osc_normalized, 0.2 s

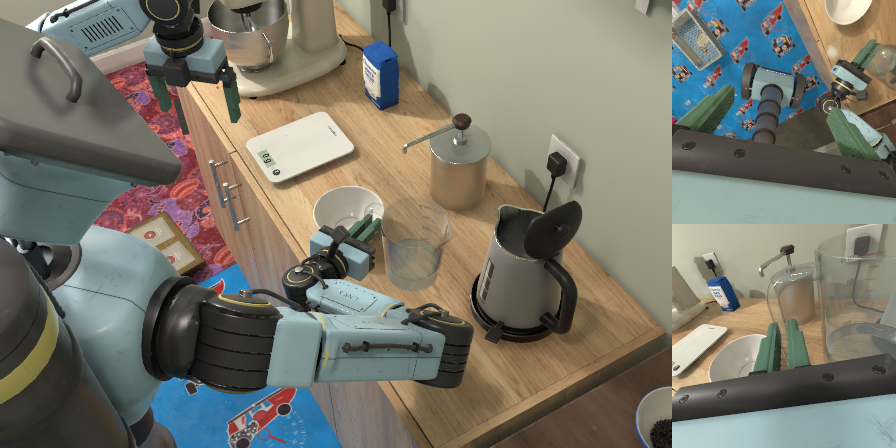R 509 -253 976, 95 -29 -14, -29 -96 1, 9. L 422 -8 1283, 0 0 -100, 0 -100 0, 110. Camera -395 -546 2056, 62 25 -75, 30 -95 -7

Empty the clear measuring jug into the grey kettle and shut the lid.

[0.176, -0.103, 0.201, 0.117, -0.042, -0.038, 1.00, 0.000, 0.000, 0.000, 0.000, 0.000, 0.000, -1.00]
